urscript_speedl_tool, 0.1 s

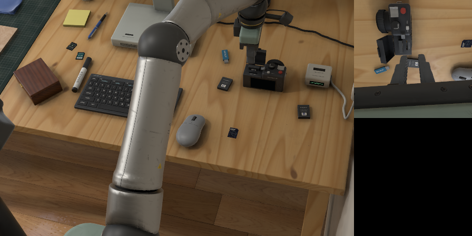R 99 1057 1049, 0 100 0, -22 0 -98, 19. Camera 1934, -8 78 62, 100 10 0

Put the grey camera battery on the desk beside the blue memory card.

speedl(in_tool([0.004, -0.073, 0.058, 0.02, 0.00, 0.20]), a=5)
rq_move(212)
